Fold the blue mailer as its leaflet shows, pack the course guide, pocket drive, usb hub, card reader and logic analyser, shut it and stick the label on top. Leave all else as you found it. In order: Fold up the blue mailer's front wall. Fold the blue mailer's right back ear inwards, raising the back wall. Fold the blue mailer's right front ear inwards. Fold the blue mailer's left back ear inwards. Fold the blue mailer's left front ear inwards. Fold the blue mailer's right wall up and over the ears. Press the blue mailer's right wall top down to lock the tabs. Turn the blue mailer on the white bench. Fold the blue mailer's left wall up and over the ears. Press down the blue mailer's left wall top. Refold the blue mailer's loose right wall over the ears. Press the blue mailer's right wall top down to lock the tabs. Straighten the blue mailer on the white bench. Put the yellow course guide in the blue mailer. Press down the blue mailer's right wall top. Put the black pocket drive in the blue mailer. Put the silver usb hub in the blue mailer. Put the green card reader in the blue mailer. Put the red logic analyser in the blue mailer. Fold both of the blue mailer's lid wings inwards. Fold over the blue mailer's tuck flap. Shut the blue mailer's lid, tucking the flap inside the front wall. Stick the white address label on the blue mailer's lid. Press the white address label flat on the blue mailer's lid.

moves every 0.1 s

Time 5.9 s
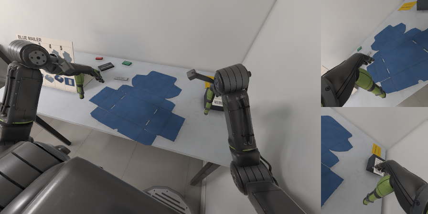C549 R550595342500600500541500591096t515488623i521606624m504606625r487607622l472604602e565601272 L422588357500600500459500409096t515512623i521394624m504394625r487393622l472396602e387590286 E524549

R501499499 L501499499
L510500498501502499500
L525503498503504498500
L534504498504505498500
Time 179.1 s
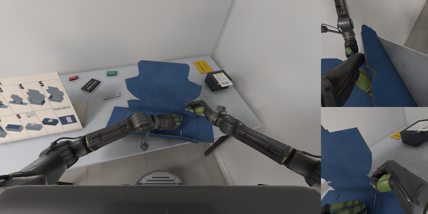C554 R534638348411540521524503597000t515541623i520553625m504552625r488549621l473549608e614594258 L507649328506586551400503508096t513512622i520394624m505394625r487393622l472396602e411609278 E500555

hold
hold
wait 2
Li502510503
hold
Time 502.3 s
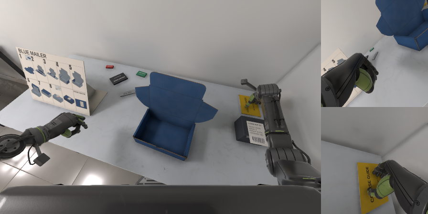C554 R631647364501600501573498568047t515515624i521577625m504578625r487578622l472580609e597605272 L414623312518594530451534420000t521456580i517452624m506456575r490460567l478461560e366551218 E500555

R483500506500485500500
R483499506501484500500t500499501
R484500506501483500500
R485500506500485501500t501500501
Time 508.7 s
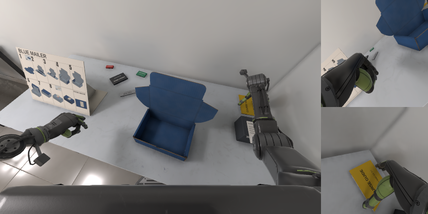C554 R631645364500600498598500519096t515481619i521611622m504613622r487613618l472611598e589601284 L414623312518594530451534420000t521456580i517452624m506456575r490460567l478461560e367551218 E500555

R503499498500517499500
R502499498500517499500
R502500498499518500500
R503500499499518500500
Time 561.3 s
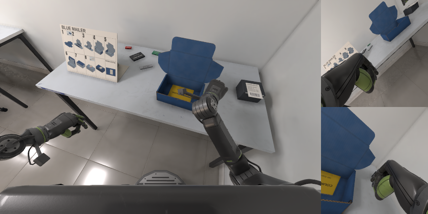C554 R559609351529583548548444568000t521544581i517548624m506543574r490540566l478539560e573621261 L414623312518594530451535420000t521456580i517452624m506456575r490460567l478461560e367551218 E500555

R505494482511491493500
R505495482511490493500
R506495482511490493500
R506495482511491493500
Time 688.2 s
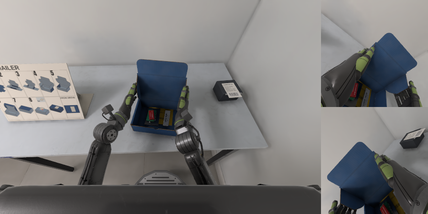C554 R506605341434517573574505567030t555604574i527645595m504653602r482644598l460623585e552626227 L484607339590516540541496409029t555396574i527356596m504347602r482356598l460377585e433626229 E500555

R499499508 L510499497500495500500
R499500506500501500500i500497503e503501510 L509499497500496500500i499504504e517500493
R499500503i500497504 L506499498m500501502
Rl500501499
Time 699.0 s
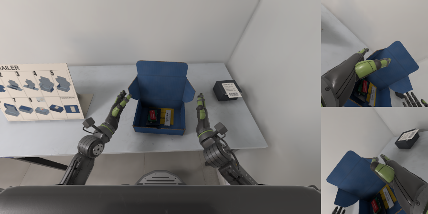C554 R524606328422513562563511577047t553588574i527647593m504653602r483645597l460622585e591616224 L469608330589512544545490411081t577448602i527357597m504347602r482356598l460377585e415619217 E500555

R519493490495490504500 L484491499491500497500
R511496494497494502500t500499500 L491494500
R504498498499498501500t499500500e511491502 L497498501499500500500
hold
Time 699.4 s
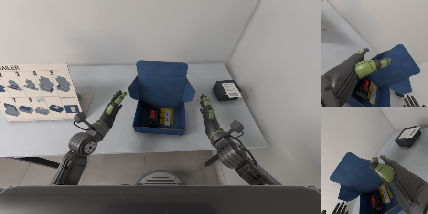C554 R528605325418513555557517581046t553588574i526644597m504653602r483645597l460622585e604606225 L466606330589513543545484412081t577448602i527357597m504347602r482356598l460377585e412618218 E500555

hold
hold
Rt501500500
R500500501
Rt500500499
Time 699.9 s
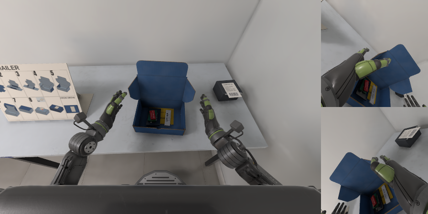C554 R528605326418513555557516581046t553588574i526644597m504653602r483645597l460622585e604606225 L466606330589513543545484412081t577448602i527357597m504347602r482356598l460377585e412618218 E500555

hold
hold
B498500500
Rt500500501 B490500500
Rt501500501 B476500500
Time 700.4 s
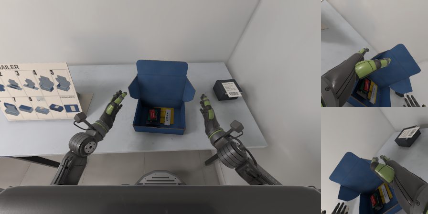C555 R528605325418513555557517581045t553588574i526644597m504653602r483645597l460622585e604606224 L466606330589513543545484412081t577448602i527357597m504347602r482356598l460377585e412618216 E500555

B463500500
Rt499500500 B457500500
Rt499500500 B462500500
B474500500
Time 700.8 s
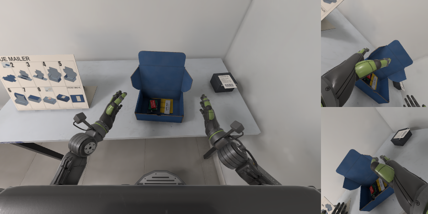C554 R528604326418512555557516581045t553588574i526644597m504653602r483645597l460622585e604606229 L466605331589512543545485412081t577448602i527357597m504347602r482356598l460377585e412618222 E500555

hold
hold
Rt501500500
hold
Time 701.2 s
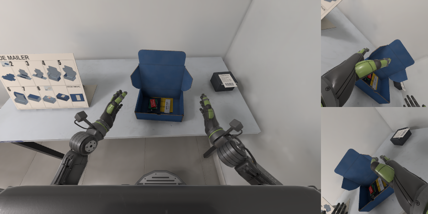C555 R528605326418513555557517581046t553588574i526644597m504653602r483645597l460622585e604607224 L466606330589513543545484412081t577448602i527357597m504347602r482356598l460377585e412618217 E500555

Rt500500499
R499498495
hold
hold
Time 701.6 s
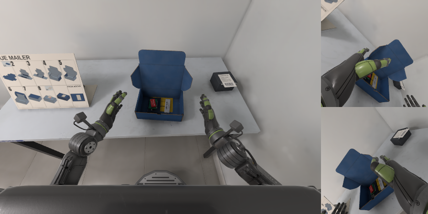C554 R528605326418513555557516581045t553588573i526644597m504653602r483645597l460622585e604607226 L466606330589513543545484412081t577448602i527357597m504347602r482356598l460377585e412618218 E500555

Rt500500501
Rt501500501
Re497502497
Rt499500500e487508489
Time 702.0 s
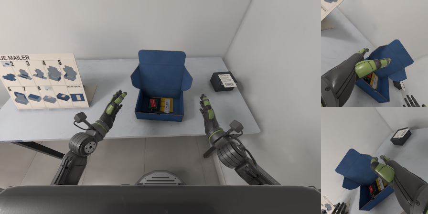C554 R528605326418513555557516581045t554588574i526644597m504653602r483645597l460622585e604607225 L466606330589513543545484412081t577448602i527357597m504347602r482356598l460377585e412618218 E500555

Rt499500500e477514482
Re472515480
Re471514482
Re470513483
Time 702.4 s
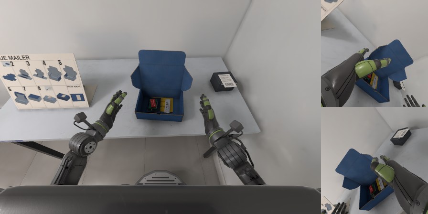C554 R528605326418513555557516581045t553588574i526644597m504653602r483645597l460622585e593613217 L466606330589513543545484412081t577448602i527357597m504347602r482356598l460377585e412618218 E500555

Rt501500500e469512485
Re468510486
Rt500500499e468509488
Re467509489
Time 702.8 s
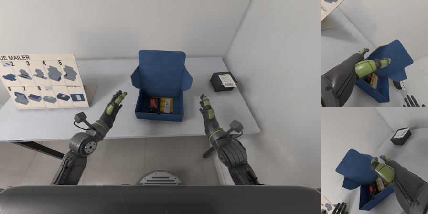C554 R528605326418513555557516581045t553588574i526644597m504653602r483645597l460622585e580617212 L466606330589513543545484412081t577448602i527357597m504347602r482356598l460377585e412618218 E500555

Re465508491
Re474505494
Rt500500501
Rt501500501
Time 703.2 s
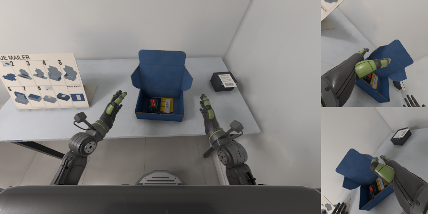C554 R528605326418513555557516581045t553588574i526644597m504653602r483645597l460622585e570619209 L466606330589513543545484412081t577448602i527357597m504347602r482356598l460377585e412618218 E500555

hold
Rt499500500
Rt499500500 Lt501499499
Lt498506505i499504506m500502503
Lt487525516i497514515m500513512r501505506l501501502
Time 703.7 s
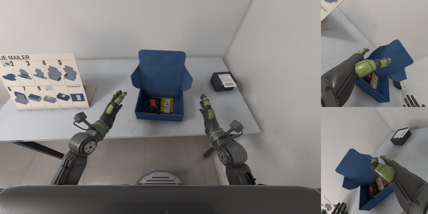C554 R528605326418513555557516581045t553588574i526644597m504653602r483645597l460622585e570619209 L466606330589513543545484412082t577449603i527357598m504347602r482356598l460377585e412618218 E500555

Lt464546523i496524521m500526519r503513512l504506507
Rt501500500 Lt448550516i496531521m500534517r504527519l508512513
Lt452539504m500529511r504529517l509514513
Rt500500499 Lt477522498i498513506m500518505r503521510l507509508
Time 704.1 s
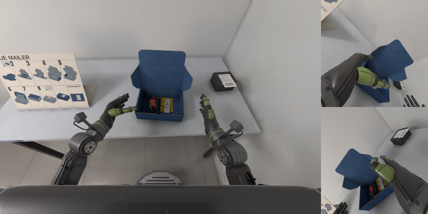C554 R528605326418513555557516581046t553588574i526644597m504653602r483645597l460622585e570619209 L466606330589513543545484412096t534498626i522386621m504379622r486377615l466386595e412618218 E500555

Lt490509498m500510502r501511504
Lt496503499l502504503
Rt501500500
Rt507495506i499495506m500498503r500499501 Lt498500500
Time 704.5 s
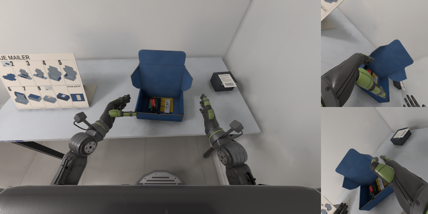C554 R528605326418513555557516581045t553588573i526644597m504653602r483645597l460622585e570619209 L466606330589513543545484412096t516512623i521394624m504394625r487393621l471395602e412618218 E500555

Rt516472528i498488513m500488511r501494506l501499502
Rt501440546i496473522m500470520r502485513l503497505
Rt459414542i496473519m500464518r503477517l507491510
Rt448431522i497480512m500468511r504472516l510484515
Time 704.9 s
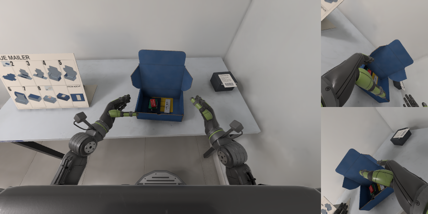C554 R528605326418513555557516581077t556530621i523619618m504624622r485630611l464619590e570619209 L466606330589513543545484412096t515512623i521394624m504394625r487393621l471395602e412618218 E500555

Rt460459502i499487506l507489510
Rt489482496m500492501r501487505l504494505
Rt495493498r500494502l502496503
R502500502500499500500t497508501i500494502m499493500r500491501l502493504 L499500502500501500500t500495501i500505501m500506500r500507500l501504502
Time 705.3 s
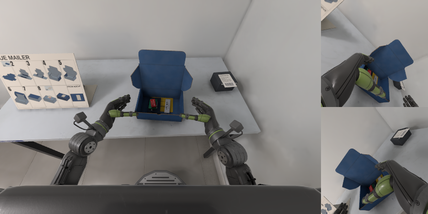C554 R528605326418513555557516581096t518488623i521606624m505606626r487608621l471607601e570619209 L466606330589513543545484412096t515512623i521394624m504394625r487393621l471395602e412618218 E500555

R510500508498494499500t497516501i500488501m499488499r500486501l501489506 L490499510498506501500t500488501i500512501m500512500r500513500l501509505
R520499515495489499500t499514501i500486501m500489500r500487500l501492504 L480498519495512502500t500487501i500514501m500512500r500513500
R526498520494486498500t500510500i500489500m500488500r500488500l501493503 L474496524494514503500t500487500i500512500m499512500r500513500l500506503
R527498521494485498500t500504500i500490500m500489500r500490500l501492503 L474496525494514503500i500505500m499507500r500506500l500507503
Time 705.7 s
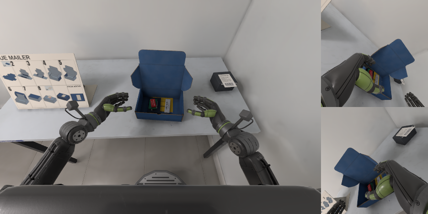C554 R534605330411517543545520587072t515505625i521591626m504593625r487592621l472595607e592614220 L460605336594517529532480407074t515498624i521410626m504408625r487408621l472404607e391608231 E500555

R527497520494485498500t500504500i500496500m500495500r500495500l500492502 L474496524494514503500t500489500i500505500m500503500r500505500l500507502e452450542
R525498519494486498500t500503500i500496500m500496500r500497500 L473495524494513503500t500496500i500504500m500504500r500504500l500503501
R524498519495487498500t500507500m500498500e548443539 L474494523494513502500t500488500i500506500l500503500
R524498521496488498500t500501500e526463532 L477494523496513502500t501475496i500513499m500509499
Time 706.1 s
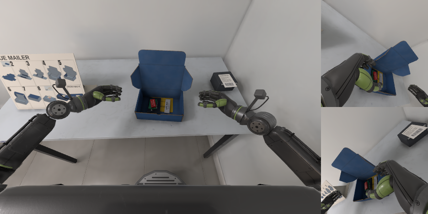C554 R544605338405522521527526593060t515510625i521585626m504585625r487586622l472587609e619592237 L448604345597522508514473405058t515488624i521416626m504414625r487415621l472411609e378593246 E500555

R513499527500493499500t500508500i500495500m500497500r500499500 L491497526501509500500t500503500i501500500m500502500
R500501532505497501500t500498500i500500499m500499500 L505501530506504499500
R493503534508499501500i500501500 L512503533508501499500
R493503534508499500500m500501500 L512502533508500499500i500498500
